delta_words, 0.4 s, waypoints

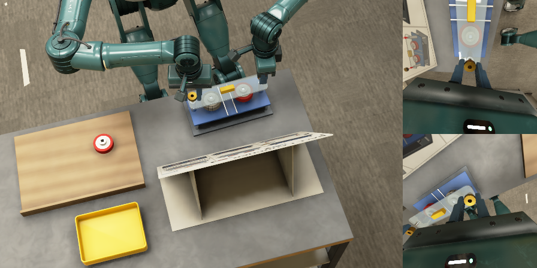R -85 1406 858, 0 100 0, -100 0 2, 26. L 107 1400 915, 0 100 0, -8 0 100, 26. Base. Camera 1533, -4 88 46, 100 4 0

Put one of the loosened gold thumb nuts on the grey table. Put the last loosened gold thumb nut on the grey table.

R left 1 up 6 away 1 ccw 51 close 11 L up 1 ccw 23 close 11 B500500500
